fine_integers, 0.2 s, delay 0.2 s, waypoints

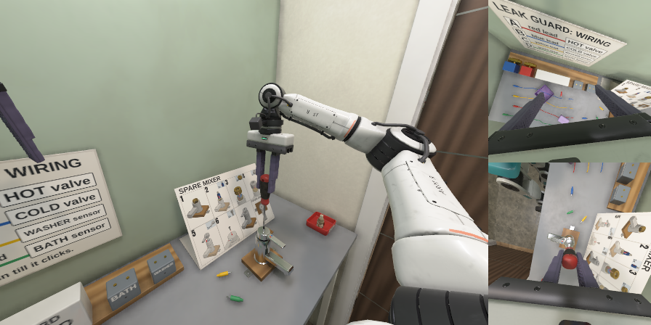R 406 -433 315, 0 4 -100, 100 6 0, 31. L 567 64 459, 31 -8 -95, 33 -93 19, 128. Base. Camera 136 -66 553, 66 -67 -33, -71 -70 0
40615,-43335,31530,-21374,-22597,-474,3117,56728,6382,45862,29225,5402,4370,12800,0,0,0

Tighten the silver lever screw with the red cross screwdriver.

40670,-43395,31431,-29067,-11508,-476,6,56736,6349,45854,29248,5298,4296,12800,-4,4,2
